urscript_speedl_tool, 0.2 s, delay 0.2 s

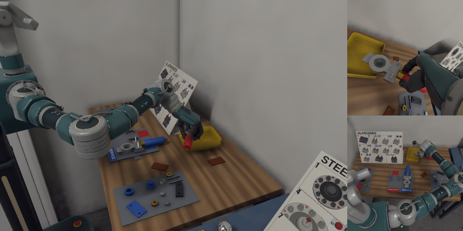R 61 521 829, 1 100 0, 99 -1 -14, 24, tips 14 26 124, 20 64 125, 6 66 125, -10 43 56, -22 42 51. Base. Camera 1530, 0 46 89, 100 1 0

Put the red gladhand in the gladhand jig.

speedl(in_tool([0.100, -0.093, 0.001, -0.02, 0.01, -0.92]), a=5)
rq_move(232)
set_thumb([0.000, 0.000, 0.000])
set_index([0.000, 0.000, 0.000])
set_middle([0.000, 0.000, 0.000])
set_ring([0.000, 0.000, 0.000])
set_little([0.000, 0.000, 0.000])
set_base([0.000, 0.000, 0.00])
